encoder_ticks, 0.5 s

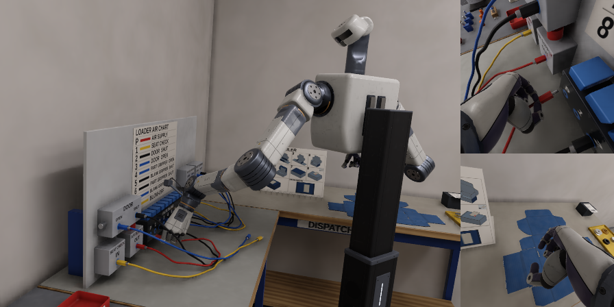R joints -21 35 14 131 0 -93 97, 385 -459 227, 36 4 -93, 10 -99 0, 19, tips 17 23 106, 17 70 107, 6 44 75, -10 40 66, -21 39 59. L joints -26 47 5 92 15 -76 151, 300 608 41, 40 12 -91, 67 -71 21, 0, tips 18 -38 106, 19 -52 108, 7 -46 62, -11 -43 55, -23 -42 50. Torso joints 937. Base. Camera -836 1130 574, 81 -56 -16, -55 -83 7
1806,2449,2203,3533,2052,991,3156,19,17,23,106,17,70,107,6,44,75,-10,40,66,-21,39,59,1757,2583,2102,3091,2221,1186,3765,0,18,-38,106,19,-52,108,7,-46,62,-11,-43,55,-23,-42,50,937,0,0,2048

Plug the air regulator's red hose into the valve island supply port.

1805,2449,2204,3533,2052,992,3156,19,17,23,106,17,70,107,6,44,74,-10,41,66,-21,39,59,1756,2583,2103,3092,2221,1186,3765,0,19,-48,101,21,-43,103,7,-45,62,-10,-43,56,-22,-42,50,937,0,0,2048
